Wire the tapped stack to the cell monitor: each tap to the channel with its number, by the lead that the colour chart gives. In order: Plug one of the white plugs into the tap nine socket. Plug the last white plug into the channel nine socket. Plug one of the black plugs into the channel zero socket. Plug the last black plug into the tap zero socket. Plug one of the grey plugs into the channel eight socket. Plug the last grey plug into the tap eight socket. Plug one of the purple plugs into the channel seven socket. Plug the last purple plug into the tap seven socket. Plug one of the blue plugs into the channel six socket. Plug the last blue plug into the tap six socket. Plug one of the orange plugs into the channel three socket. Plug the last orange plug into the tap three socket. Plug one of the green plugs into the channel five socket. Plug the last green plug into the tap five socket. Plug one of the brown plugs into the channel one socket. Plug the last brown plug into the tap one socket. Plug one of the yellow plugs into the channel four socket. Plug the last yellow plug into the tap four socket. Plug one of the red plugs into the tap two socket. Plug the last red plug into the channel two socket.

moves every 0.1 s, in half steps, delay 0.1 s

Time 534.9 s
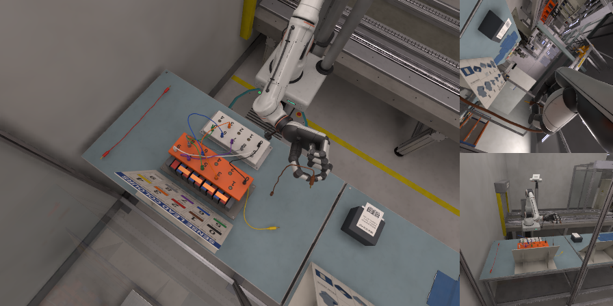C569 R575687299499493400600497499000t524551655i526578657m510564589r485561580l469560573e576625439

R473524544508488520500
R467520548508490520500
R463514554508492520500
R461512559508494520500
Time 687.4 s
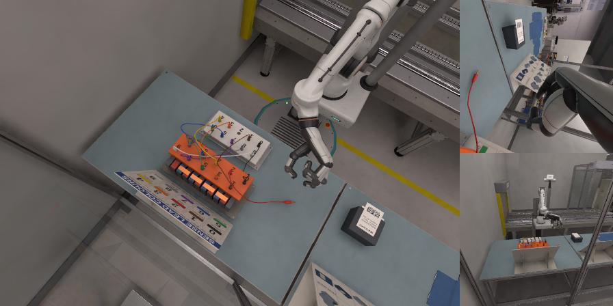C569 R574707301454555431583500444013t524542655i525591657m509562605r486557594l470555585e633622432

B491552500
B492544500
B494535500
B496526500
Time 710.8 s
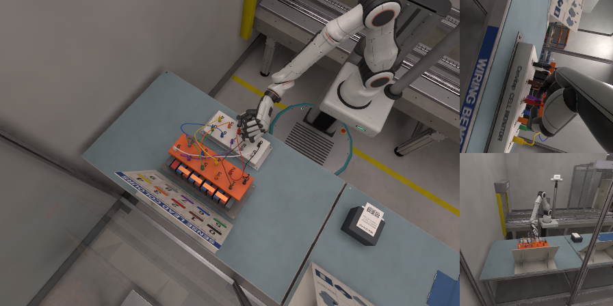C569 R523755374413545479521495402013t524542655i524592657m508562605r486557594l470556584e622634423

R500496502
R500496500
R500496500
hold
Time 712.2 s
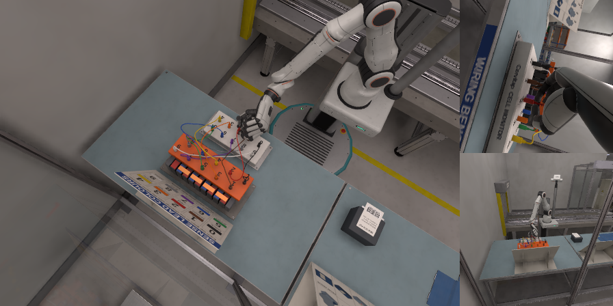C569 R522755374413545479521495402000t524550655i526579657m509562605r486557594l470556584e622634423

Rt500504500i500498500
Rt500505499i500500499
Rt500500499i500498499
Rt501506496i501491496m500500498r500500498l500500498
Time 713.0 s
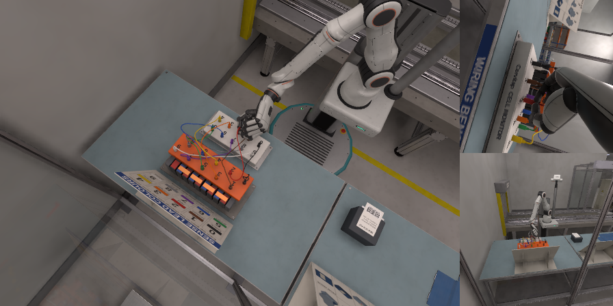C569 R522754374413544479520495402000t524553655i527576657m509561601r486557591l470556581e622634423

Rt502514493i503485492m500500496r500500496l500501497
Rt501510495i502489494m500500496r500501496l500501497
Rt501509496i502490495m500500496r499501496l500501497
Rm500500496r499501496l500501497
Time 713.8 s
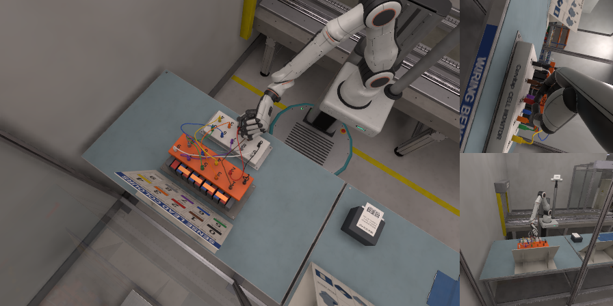C569 R522755374413544479521495402000t524553655i527576658m509562591r486559581l469559573e622634423

R502516502t502517491i501482489r499502499
R504520502t502518490i500481487
R504522504i500481488
R504520504
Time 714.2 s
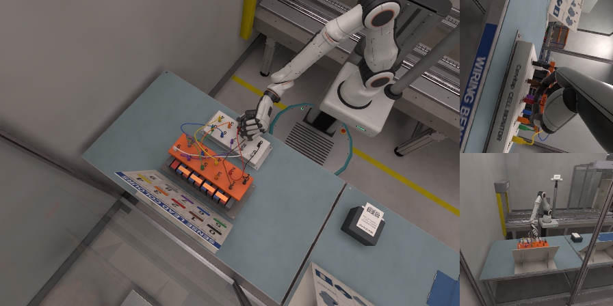C569 R522755374413544479520494402000t523554655i528576657m509564589r486561580l469559573e621635423

R504516502
hold
hold
hold
R504508502t505515492i503484490m500500502r500500501
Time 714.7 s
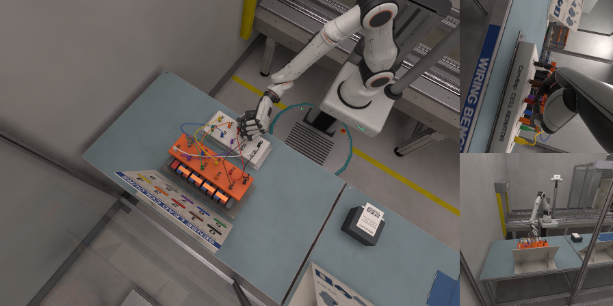C569 R522756374413544479521494402000t522554655i527576657m509564589r485561580l469559573e620635423

R504500504t504504497i501496495m500499507r500500504l501498505
Rt503493500i499510499m500499507r501495508l501497510
R504500502t502488502i498515500m500499508r500498507l501498506
Rt501486503i498515501l500499503
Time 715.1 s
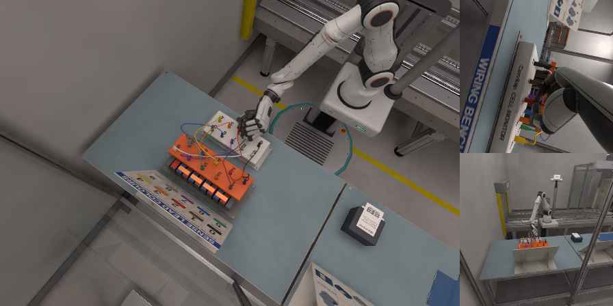C569 R522756374413545479520495402000t524551654i526581655m509563595r486557586l470556580e621635423

Rt500493500i498511500m500500503r500500503l500500503
Rt500499499i499504500m500500503r500500503
Ri500499500m500500506r500500503
Ri500497500r500500503l501499502
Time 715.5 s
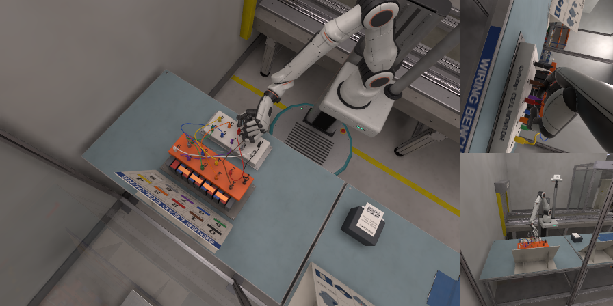C569 R523756374413545479521495402015t524542655i524594656m509562601r486558591l469556583e621635423

hold
Ri500498500
Rr500500501
R502496500
R504490502
R506484502
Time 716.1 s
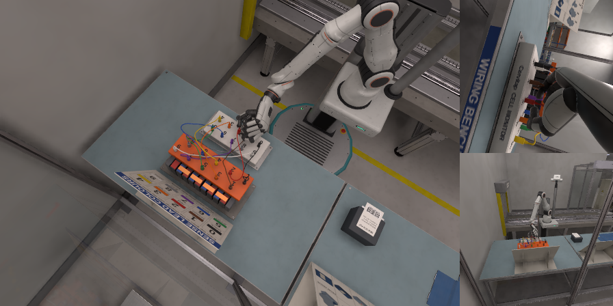C569 R523756374413544479521495402013t524543655i524591657m509562605r486557594l470555585e621635423

R508480502
R510476502
R512474502
R516474504
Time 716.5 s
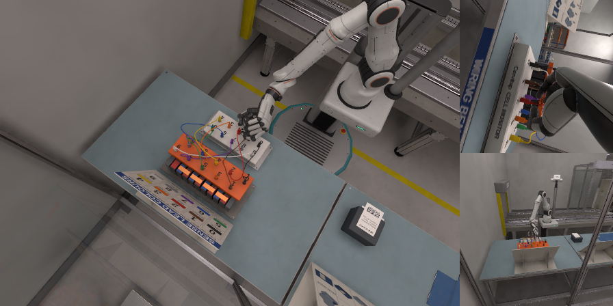C569 R524751375413544479521495402013t524543655i524591657m509562605r486557594l470555585e626632423

R530470506504500492500
R544462509508500486500
R554446503510500480500
R554438497510500478500
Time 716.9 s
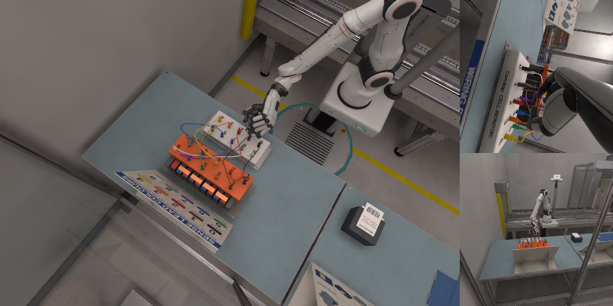C569 R530746376415549481520497402013t524543655i524591657m509562605r486557594l470555585e637627424

R542430489510502482500
R528424482508502486500
R518420478504500490500
R512418478502500492500
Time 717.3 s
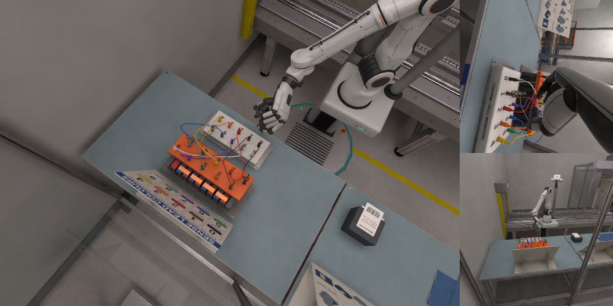C569 R541729373423561485520501402013t524543655i524591657m509562605r486557594l470555585e663622425

R506418476
R504424476
R504436480500500498500
R502446484
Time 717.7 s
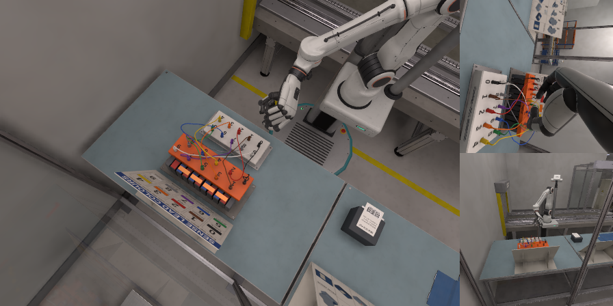C569 R542713368424564486520501402013t524543655i524591657m509562605r486557594l470555585e673622427

R500464490
R500478494
R500490498
hold
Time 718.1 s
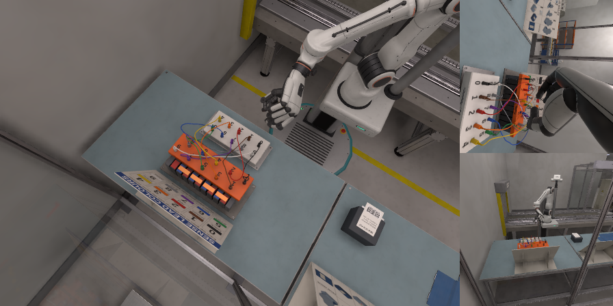C569 R543706366425564486519501402013t524543655i524591657m509562605r486557594l470555585e675623428

R500500500
hold
hold
hold
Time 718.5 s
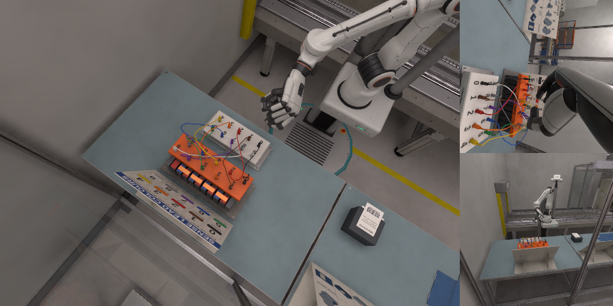C569 R543706366425564486520501402013t524543655i524591657m509562605r486557594l470555585e675623428

hold
hold
R500500500
hold
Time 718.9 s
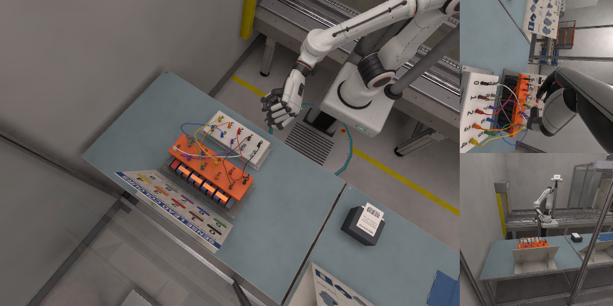C569 R543706366425564486520501402013t524543655i524591657m509562605r486557594l470555585e675623428

hold
hold
hold
hold
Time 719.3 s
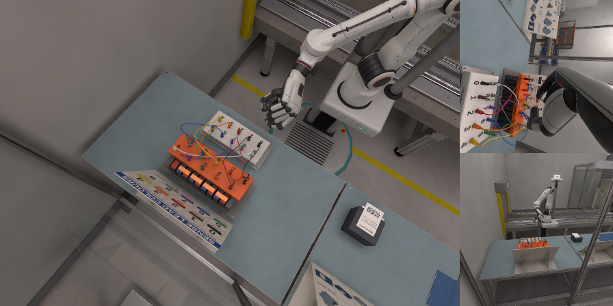C569 R543706366425564486520501402013t524543655i524591657m509562605r486557594l470555585e675623428

done
